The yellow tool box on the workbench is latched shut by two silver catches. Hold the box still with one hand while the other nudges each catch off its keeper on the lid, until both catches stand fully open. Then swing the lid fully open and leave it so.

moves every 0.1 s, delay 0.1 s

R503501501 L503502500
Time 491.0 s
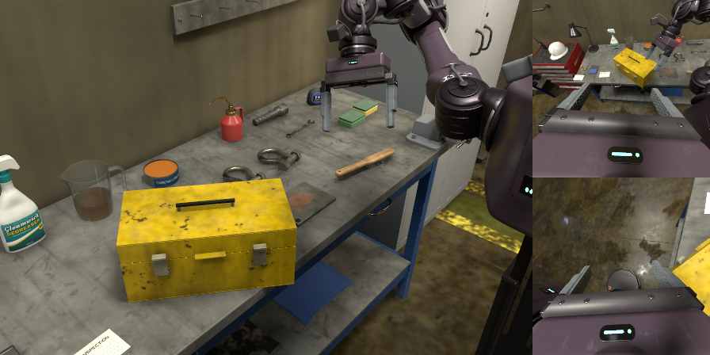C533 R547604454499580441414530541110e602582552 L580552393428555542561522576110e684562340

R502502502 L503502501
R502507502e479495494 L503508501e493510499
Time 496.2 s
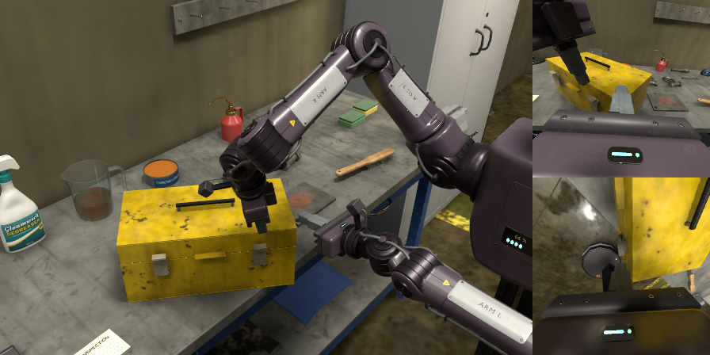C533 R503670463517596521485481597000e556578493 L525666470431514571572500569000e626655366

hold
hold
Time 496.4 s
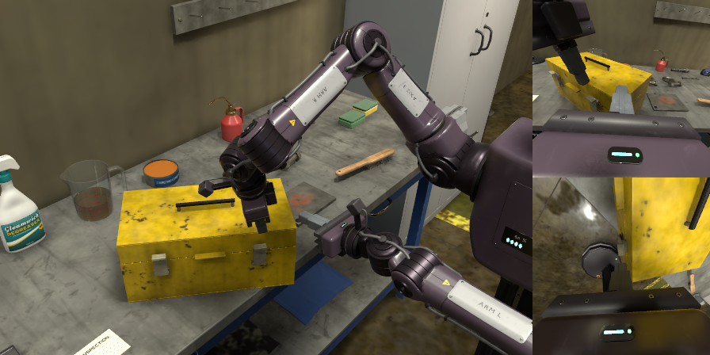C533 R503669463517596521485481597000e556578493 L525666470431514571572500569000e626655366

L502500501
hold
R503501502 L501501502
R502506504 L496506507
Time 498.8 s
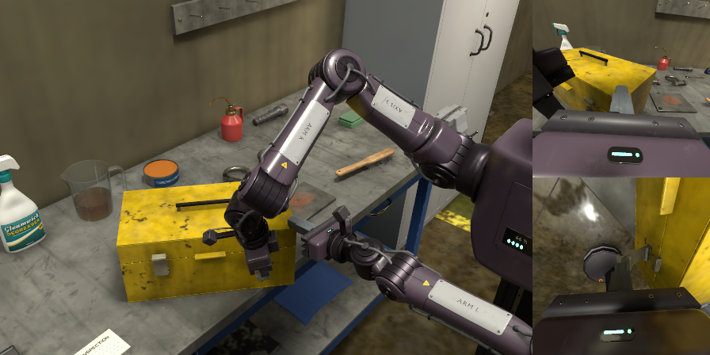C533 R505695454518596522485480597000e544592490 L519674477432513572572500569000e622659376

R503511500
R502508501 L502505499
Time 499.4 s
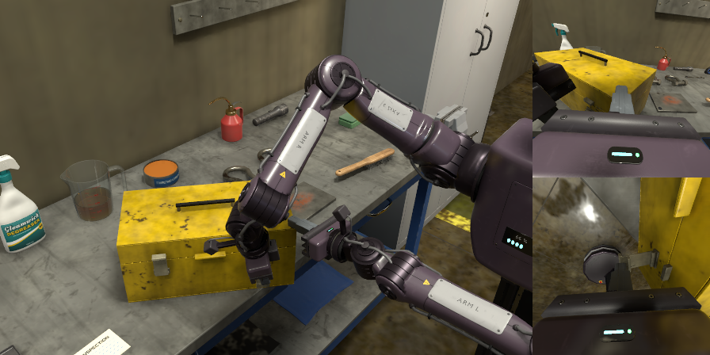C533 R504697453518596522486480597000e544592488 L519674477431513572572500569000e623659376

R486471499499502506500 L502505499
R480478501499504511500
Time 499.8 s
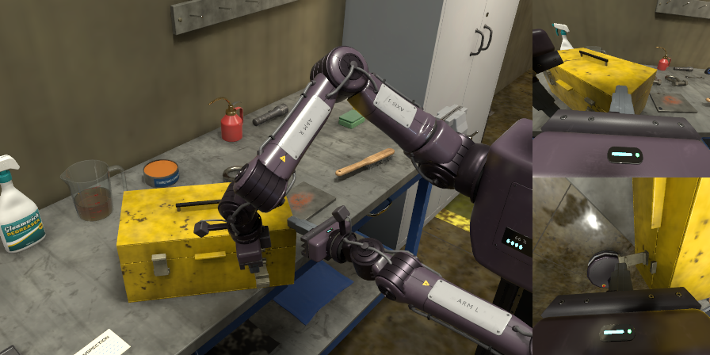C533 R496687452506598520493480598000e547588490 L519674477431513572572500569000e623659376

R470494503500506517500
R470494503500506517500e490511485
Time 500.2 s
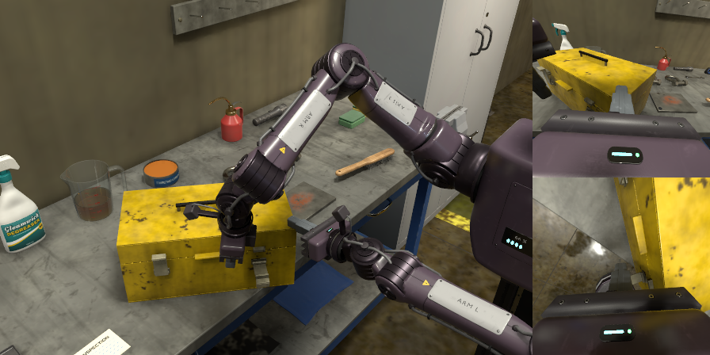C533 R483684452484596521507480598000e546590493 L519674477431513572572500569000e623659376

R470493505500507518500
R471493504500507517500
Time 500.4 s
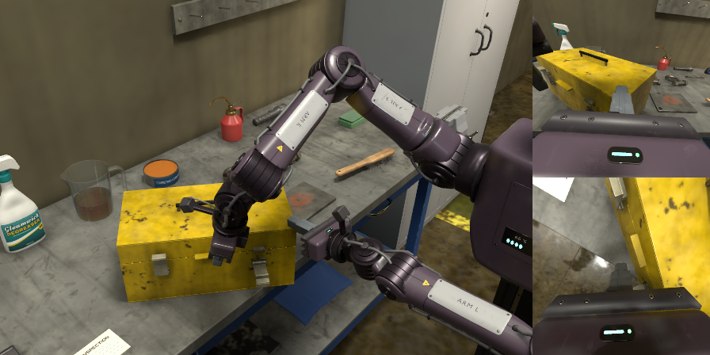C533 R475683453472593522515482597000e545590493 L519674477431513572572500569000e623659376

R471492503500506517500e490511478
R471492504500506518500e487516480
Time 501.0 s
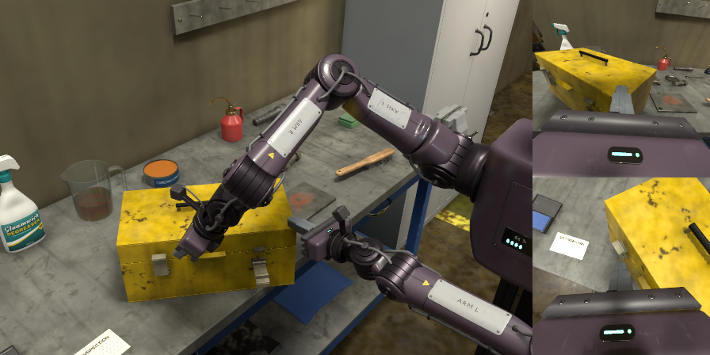C533 R454678454442577528534492594000e542596491 L519674477431513572572500569000e623659376

R478495505500505516500
R484500506500503511500
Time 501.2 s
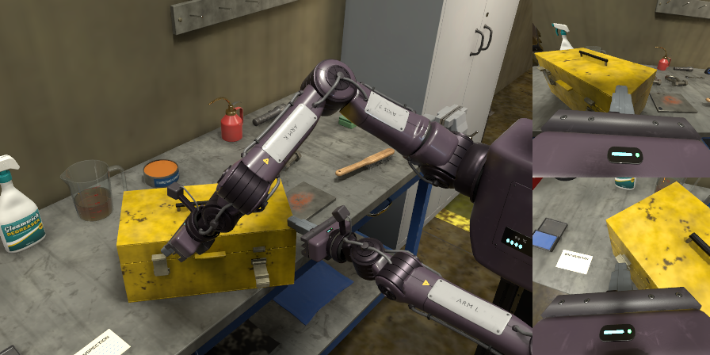C533 R449677455434569531539497592000e541597488 L519674477431513572572500569000e623659376

R491507509500502505500
R497512510
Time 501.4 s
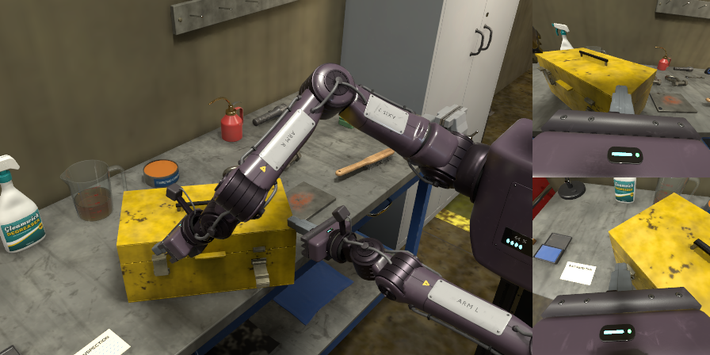C533 R445678456431565532541499591000e540598487 L519674477431513572572500569000e623659376

R500513509
R502508504
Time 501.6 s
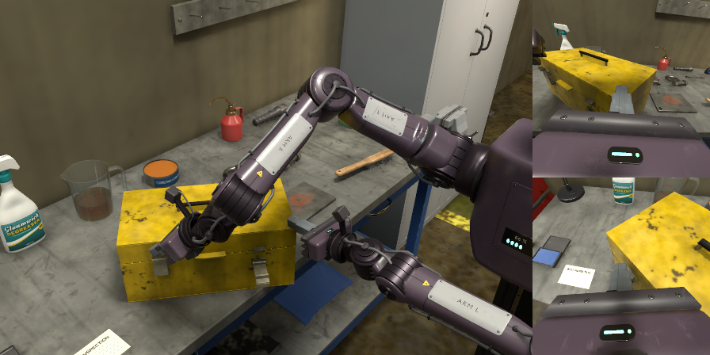C533 R444681457430564532542500591000e539599487 L519674477431513572572500569000e623659376

R504504498
R505506494
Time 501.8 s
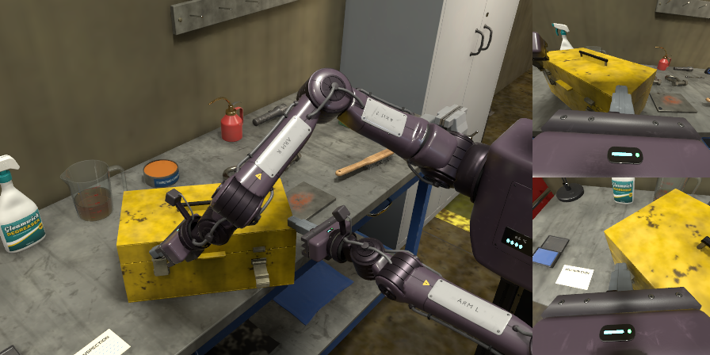C533 R444682457430564532542500591000e539599487 L519674477431513572572500569000e623659376

R505508492
R505510492
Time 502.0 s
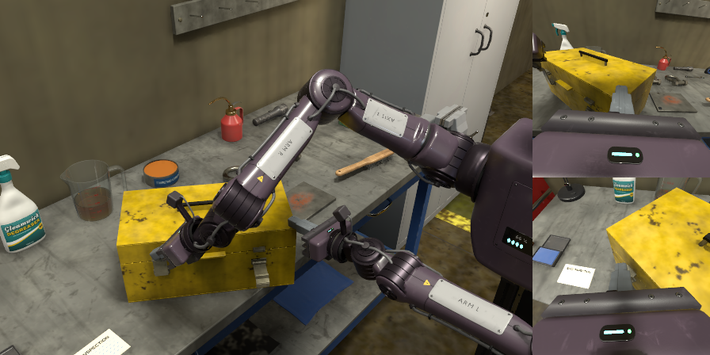C533 R445682455430563532542500591000e539600484 L519674477431513572572500569000e623659376

R505512492
R505514494
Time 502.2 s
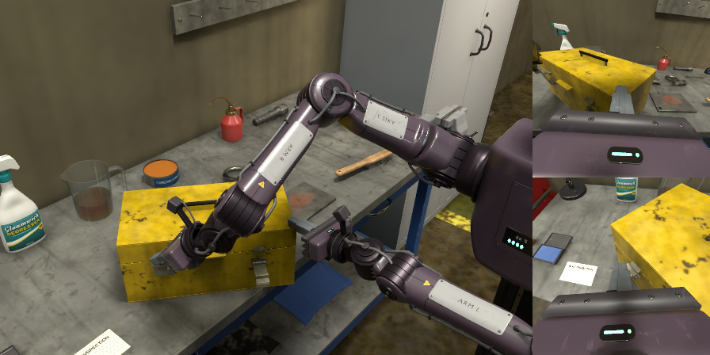C533 R445683452429563532541500591000e538600482 L519674477431513572572500569000e623659376

R505515495
R505517498
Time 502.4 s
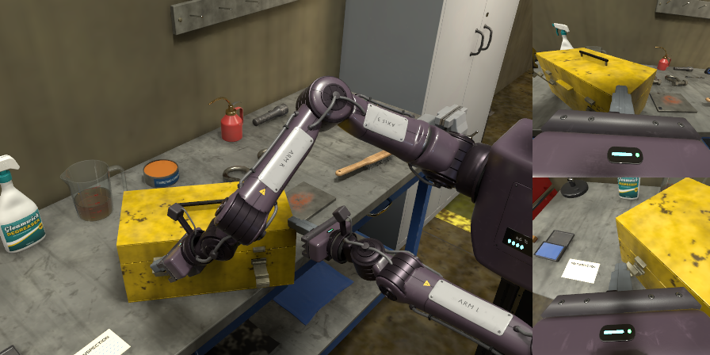C533 R446686448429563531541501591000e538602479 L519674476431513572572500569000e623659376

R505519500
R504520504
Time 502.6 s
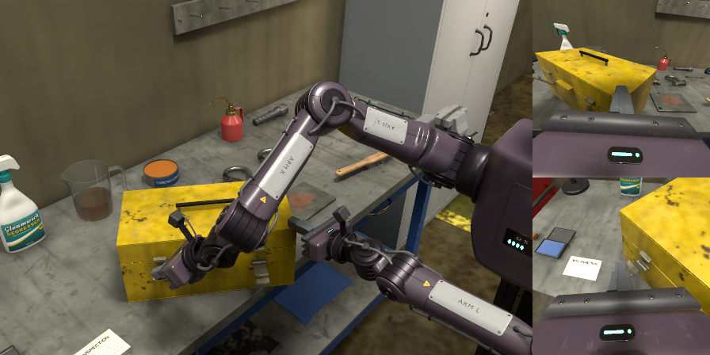C533 R446689446429563531541501591000e537603477 L519674476431513572572500569000e623659376

R504520507
R503518509
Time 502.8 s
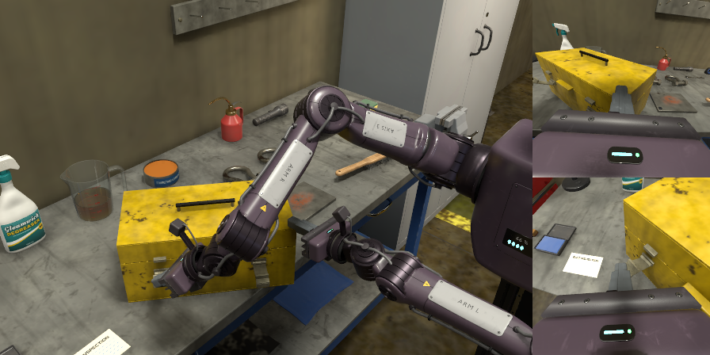C533 R446694444429564531541501591000e536605476 L519674476431512572572500569000e623659376

R503515510
R504510510
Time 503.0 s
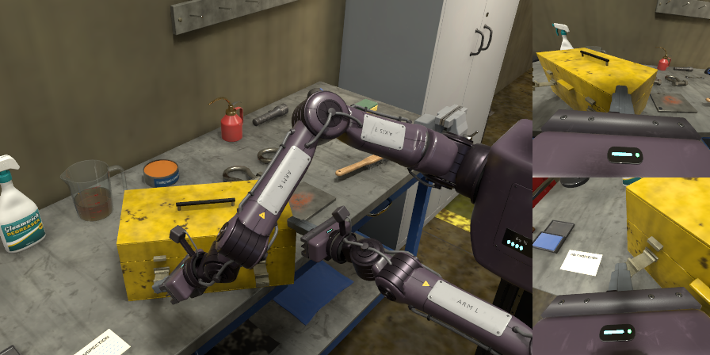C533 R446696445430564531541501591000e536606475 L519674477432512572572500569000e622659376

R504505508
R504502508
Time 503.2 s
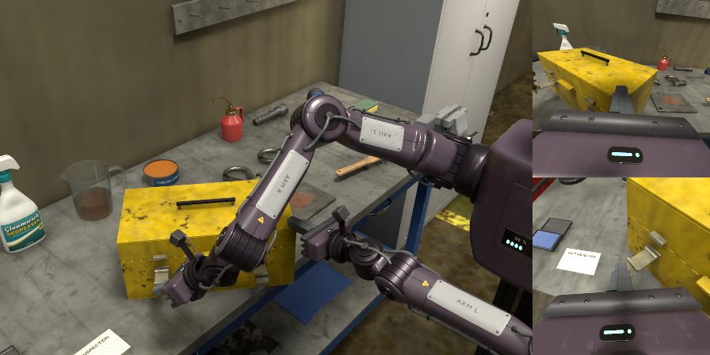C533 R446698445430564530541501591000e536607474 L519674477432512572572500569000e623659376

hold
hold
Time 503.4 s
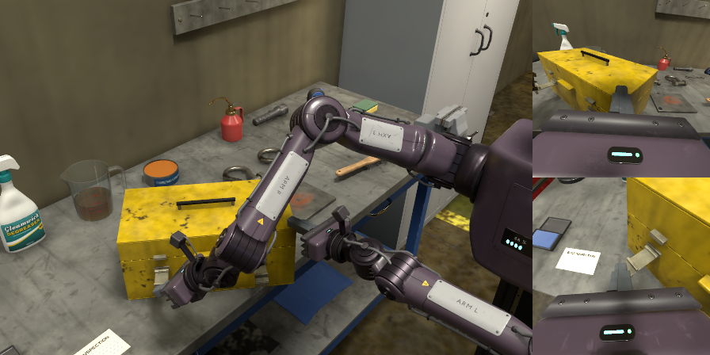C533 R446699445430564531541501591000e536607474 L519674477431513572572500569000e623659376

R505496504e497515479
R505492499e497516480 L503503500
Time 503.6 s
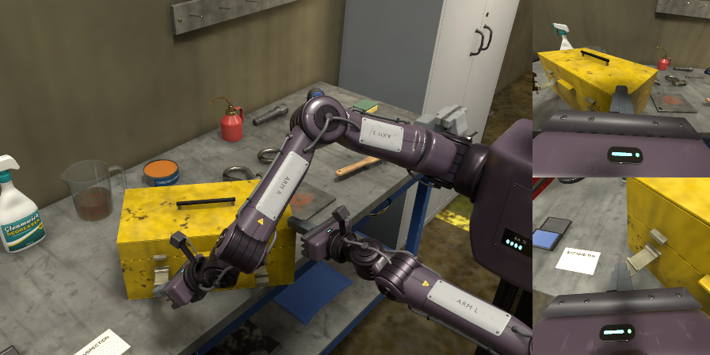C533 R446699445430564531541501591000e536607474 L519674477431513572572500569000e623659376

R504483498e498511483 L505495497
R503473500e500503487 L509486492499500500540
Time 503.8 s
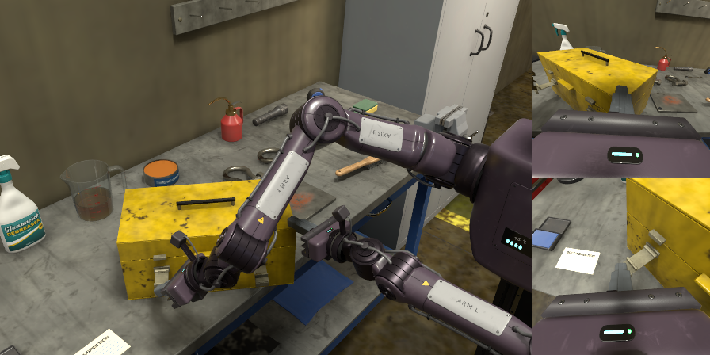C533 R447697444430564532541500591000e536607475 L520674477432513572572500569000e623658375

R505463505501499501500 L519481480500500500540
R507457513501496501540 L530484471500500500540
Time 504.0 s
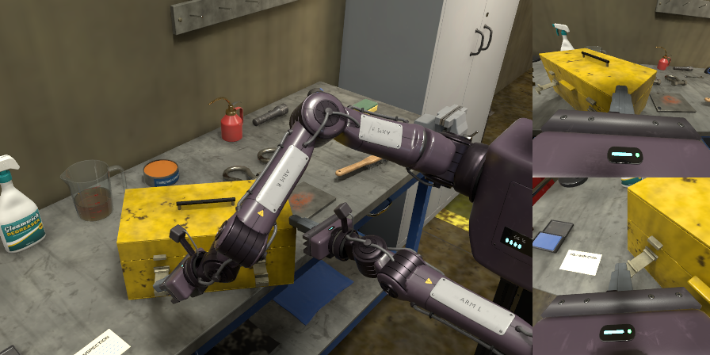C533 R447690444430564532541500591000e537604479 L521670474432514572572500569000e625657369

R509455522500495501540 L535487466500500500540
R510456530500495501540 L536490467500501500540
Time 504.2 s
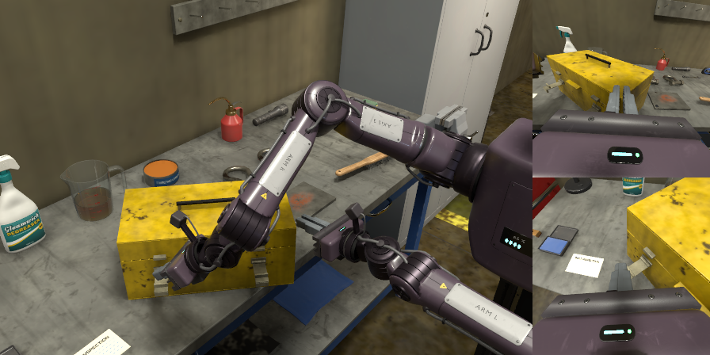C533 R449678448428563528536500593000e539599488 L530666464431514571572500569028e630656360

R512462536500494501540 L536491468500501500540
R514468539501493501540 L534491468500500500540
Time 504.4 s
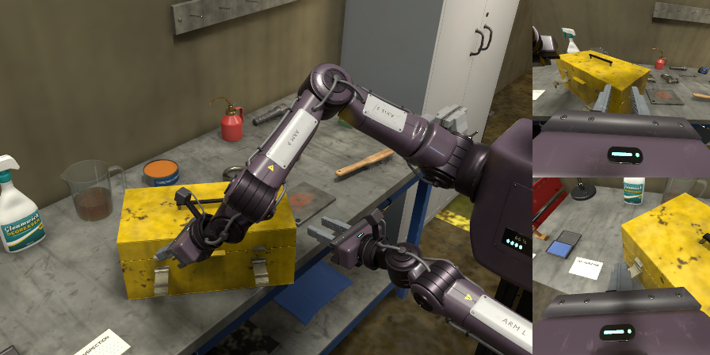C533 R451671453427563525533500594013e543597500 L536665459432514572572500569049e637655352

R514478535501493502529e508511535 L528493474500500500540
R512486529500494502500e505518528 L521496481500501501539
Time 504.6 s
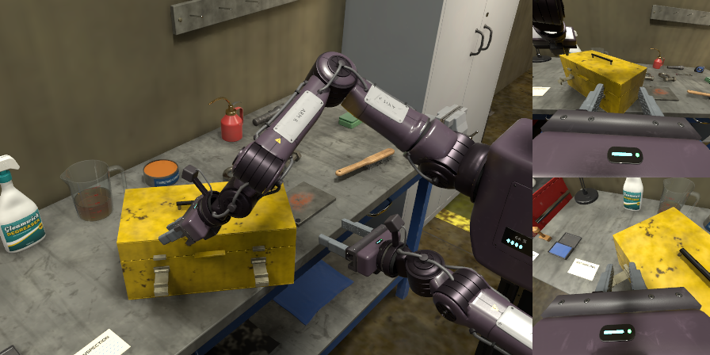C533 R454665460425563521527500596042e547601513 L543663452431514571572500569078e643654346

R511491528501495501500e506516523 L517497484
R510486527500494503500e510509520 L516496484500500500500
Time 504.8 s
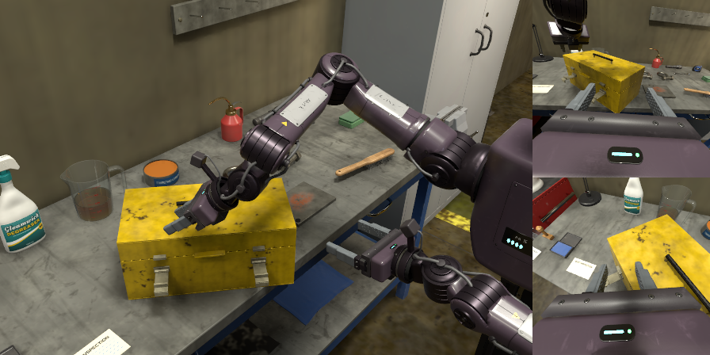C533 R456664465423562517522500598050e550607522 L547662448432513572572501569107e648654343

R511487522499494503500e512500515 L514497487
R512494519501494502500 L511498493
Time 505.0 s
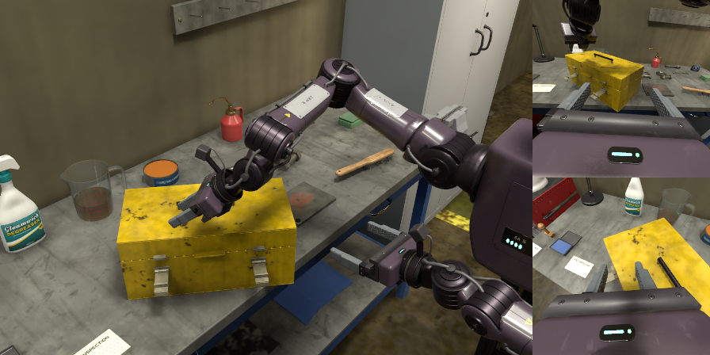C533 R457663469422561513516500599050e554609528 L550661444431514572572500569110e651653340

R511493517500494503500 L508499495
R510496518500494502500e508498507 L506499495
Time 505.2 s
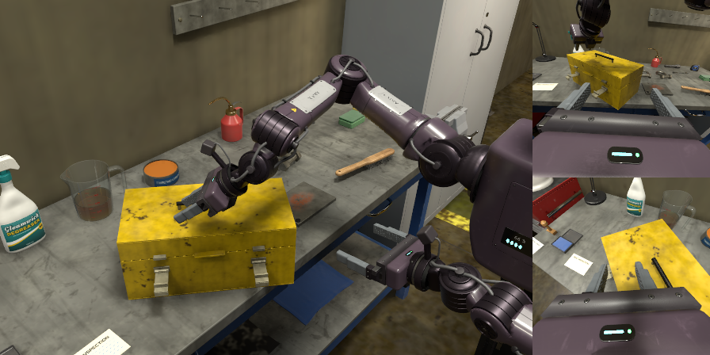C533 R459662472421560510512500599050e560605532 L552660443432514572572500569110e653653339

R511500518501494501500 L506499495
R512499520501493501500 L506500497
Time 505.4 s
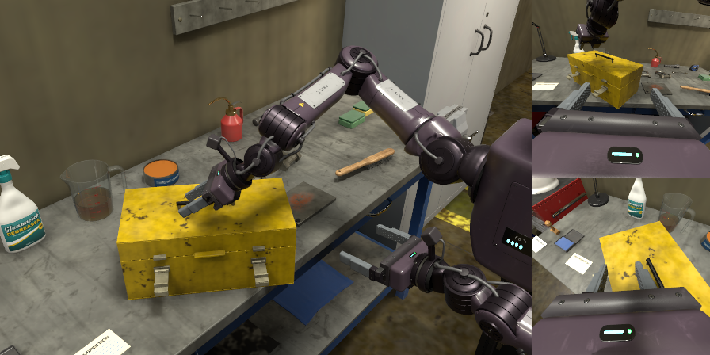C533 R461662476420560506508500600050e566602535 L552660441431514572572500569110e654652338

R516499529501489502500
R520498536500487502500 L503501500
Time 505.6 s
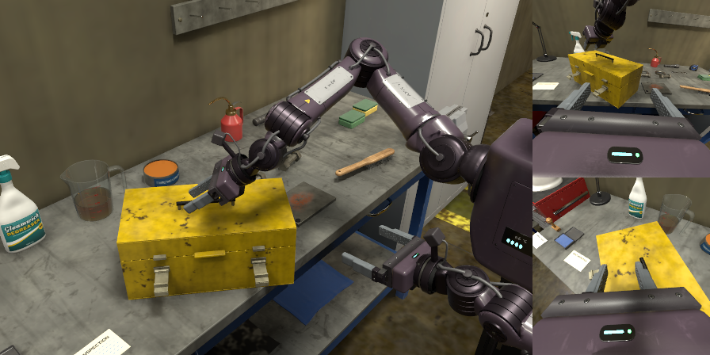C533 R464662481420559502502500600050e575597538 L553660441432514572572500569110e655652338

R520498534500489502500
R516499525500492502500
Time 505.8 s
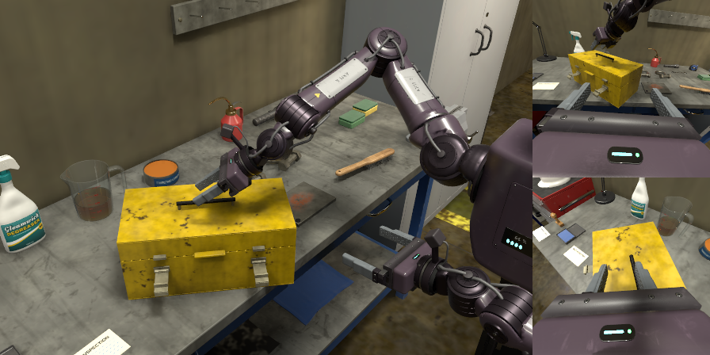C533 R468661489419558494493500600050e586594541 L553660441432514572572500569110e655652338

R508500513500495501500
L500501500
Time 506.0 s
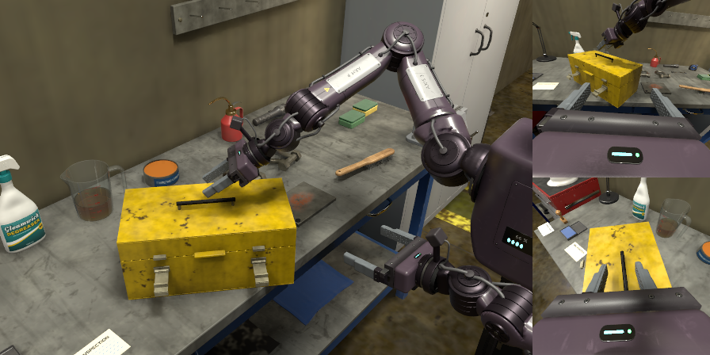C533 R471661493418557490488500599050e591594542 L554660441432514572572501569110e655652338

hold
hold
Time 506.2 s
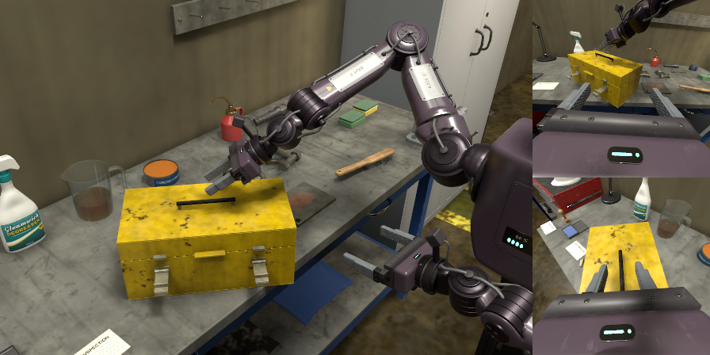C533 R470661493419557489487500599050e591594542 L553660441432514572572500569110e655652338

R499507501
R496515500
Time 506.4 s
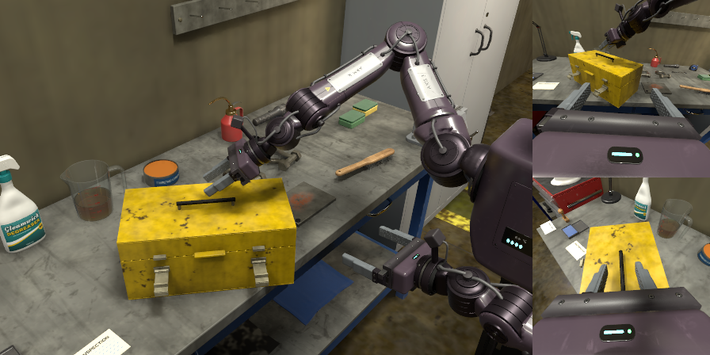C533 R470662493419557489487500599050e590594542 L553660441432514572572500569110e655652338

R494521498
R494523498
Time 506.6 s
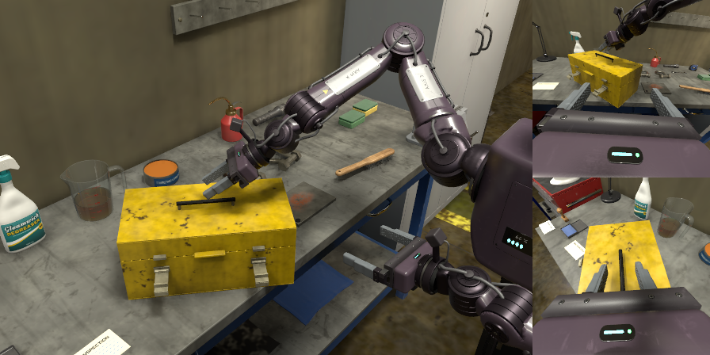C533 R469666493419557489487500599050e586595542 L554660441432514572572500569110e655652338

R497520500
R501515501
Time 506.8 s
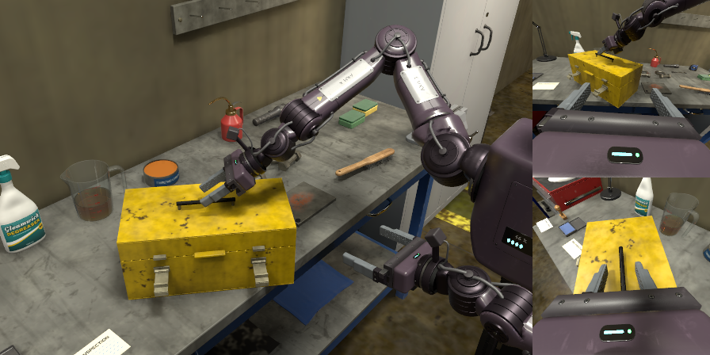C533 R467671492419557489487500599050e583597542 L553660441432514572572500569110e655652338

R503507501
R503502501
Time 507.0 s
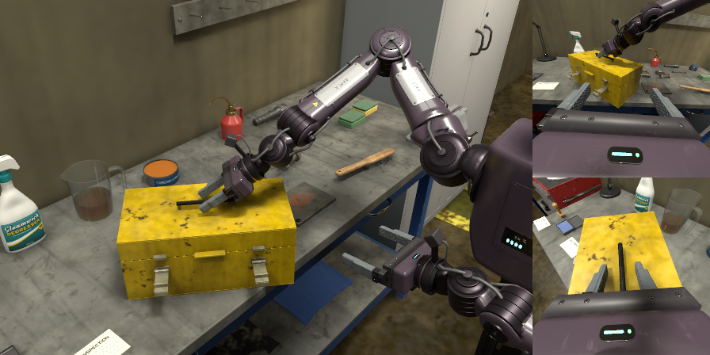C533 R467674492419557490487500599050e582597541 L553660441432514572572500569110e655652338

hold
R502500501500499500460
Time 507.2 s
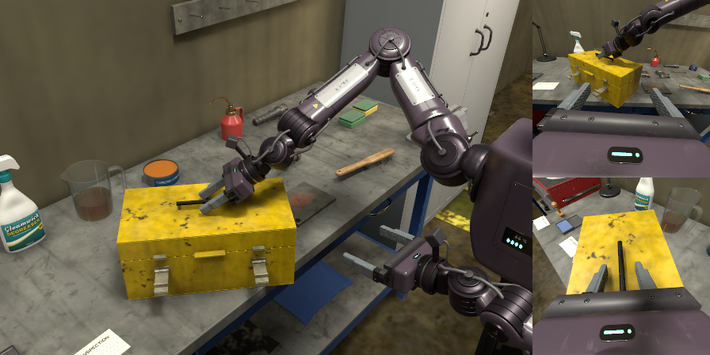C533 R467674492419557490487500599050e582597541 L554660441432514572572500569110e655652338

R502500501500500500460
R502500501500500500460
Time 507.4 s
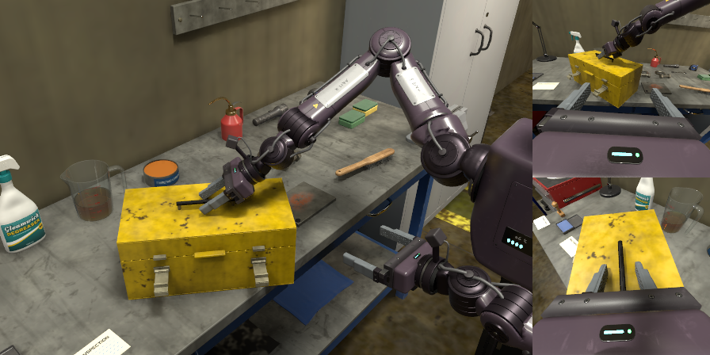C533 R467674492419557489487500599049e583597541 L553660441432514572572500569110e655652338

R502500501501500500460
R502500501501500500472
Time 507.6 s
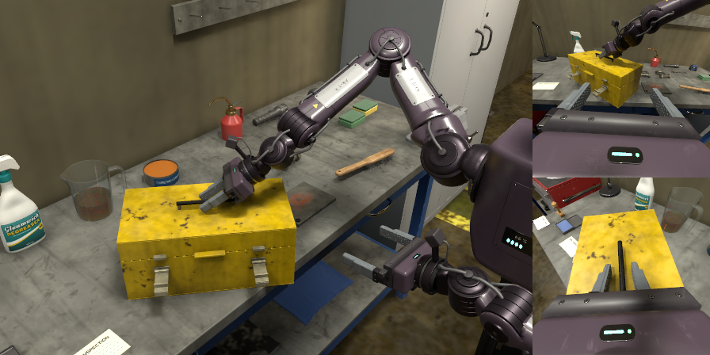C533 R467674492419557489487500599021e582597541 L553660441432514572572500569110e655652338

hold
R502500500
